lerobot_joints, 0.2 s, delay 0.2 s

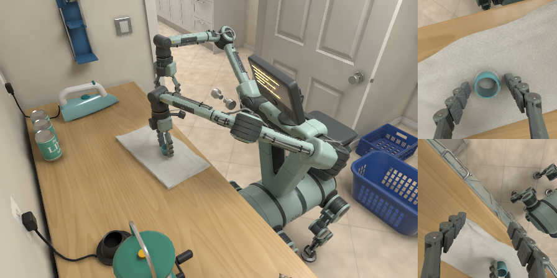R joints 10 130 4 99 -48 98 155, 390 -440 1029, 0 0 -100, -58 82 0, 80. L joints 120 -21 -104 47 128 -92 65, 514 -229 927, 0 0 -100, 0 100 0, 67. Torso joints 231. Camera 828 619 1663, -41 -67 -62, -85 53 -1
{"right_j1.pos": 10.5, "right_j2.pos": 129.8, "right_j3.pos": 4.4, "right_j4.pos": 99.2, "right_j5.pos": -48.3, "right_j6.pos": 97.6, "right_j7.pos": 154.6, "right_grip.pos": 69, "left_j1.pos": 120.4, "left_j2.pos": -20.9, "left_j3.pos": -104.5, "left_j4.pos": 46.9, "left_j5.pos": 128.0, "left_j6.pos": -92.3, "left_j7.pos": 64.6, "left_grip.pos": 58, "t1.pos": 230.7}

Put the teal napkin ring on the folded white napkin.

{"right_j1.pos": 10.5, "right_j2.pos": 129.8, "right_j3.pos": 4.4, "right_j4.pos": 99.2, "right_j5.pos": -48.3, "right_j6.pos": 97.6, "right_j7.pos": 154.6, "right_grip.pos": 69, "left_j1.pos": 121.5, "left_j2.pos": -21.1, "left_j3.pos": -103.3, "left_j4.pos": 45.5, "left_j5.pos": 128.2, "left_j6.pos": -94.2, "left_j7.pos": 64.2, "left_grip.pos": 58, "t1.pos": 230.7}
